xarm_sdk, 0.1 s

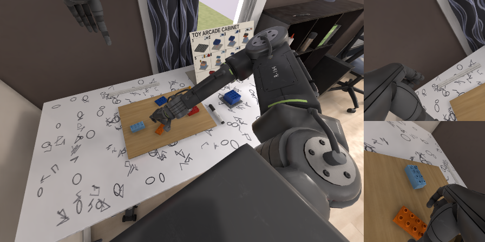R 460 -150 751, 0 0 -100, 89 45 0, 38, tips 13 2 101, 13 70 93, 5 36 63, -8 34 55, -18 33 50. L 563 -82 1120, 0 0 -100, -100 0 0, 81, tips 13 10 103, 18 -89 104, 3 -90 105, -11 -90 102, -24 -88 86. Base. Head -33 55. Camera 115 -41 1279, 48 -32 -82, -55 -84 0
right.set_servo_cartesian([460.2, -149.9, 751.3, 179.9, 0.0, 116.6])
right.set_gripper_position(403)
right.move_thumb(12.7, 2.2, 101.0)
right.move_index(12.9, 69.8, 93.4)
right.move_middle(4.7, 36.4, 63.0)
right.move_ring(-8.5, 33.6, 55.1)
right.move_little(-18.1, 32.7, 50.0)
left.set_servo_cartesian([562.7, -82.2, 1120.4, 179.8, 0.2, -90.0])
left.set_gripper_position(850)
left.move_thumb(12.6, 10.3, 103.3)
left.move_index(17.7, -89.1, 104.2)
left.move_middle(3.4, -89.6, 105.2)
left.move_ring(-10.5, -90.1, 102.1)
left.move_little(-23.7, -87.9, 85.7)
base.move(0.0, 0.0, 0.0)
head.move(-33.2, 54.6)

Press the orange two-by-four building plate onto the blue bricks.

right.set_servo_cartesian([458.6, -149.0, 746.6, 179.8, 0.0, 116.6])
right.set_gripper_position(314)
right.move_thumb(12.7, 11.3, 91.0)
right.move_index(12.9, 69.7, 91.8)
right.move_middle(4.7, 36.4, 62.9)
right.move_little(-17.9, 32.7, 50.1)
left.set_servo_cartesian([562.7, -82.3, 1120.3, 179.8, 0.2, -90.0])
